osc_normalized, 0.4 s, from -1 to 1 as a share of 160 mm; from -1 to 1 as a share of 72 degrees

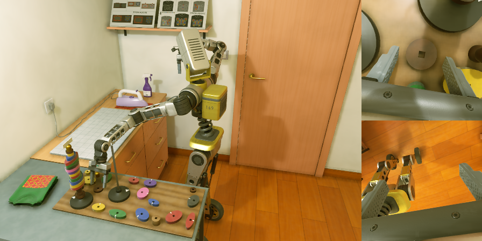R 273 -298 1256, 0 0 -100, 0 -100 0, 110. L 371 617 885, -2 38 -93, 100 6 0, 68. Base. Camera -535 1504 1894, 37 -80 -47, -91 -41 -2

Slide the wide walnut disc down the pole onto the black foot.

[0.000, 0.000, 0.000, 0.000, 0.000, 0.000, -1.00, 0.002, 0.026, -0.092, 0.000, 0.000, 0.004, -0.24, 0.000, 0.000, 0.000]
